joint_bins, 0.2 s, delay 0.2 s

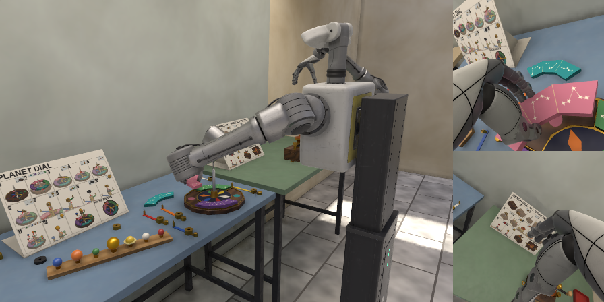R joints -9 90 58 122 98 -100 31, 408 -526 521, 0 0 -100, 100 0 0, 104, tips 9 -10 133, 25 112 135, 7 113 135, -11 113 131. L joints 53 39 -69 114 30 -109 122, 619 153 118, 4 -4 -100, -70 -71 0, 42, tips 14 -21 134, 26 -80 135, 7 -80 135, -11 -47 60. Torso joints 791. Base. Camera -341 1114 611, 60 -76 -26, -79 -62 -1

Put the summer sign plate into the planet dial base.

128 128 128 128 128 128 128 255 128 128 128 128 128 128 128 128 128 128 128 128 127 128 127 127 127 129 128 68 128 128 128 128 128 128 128 128 128 128 128 128 128 128 128 128
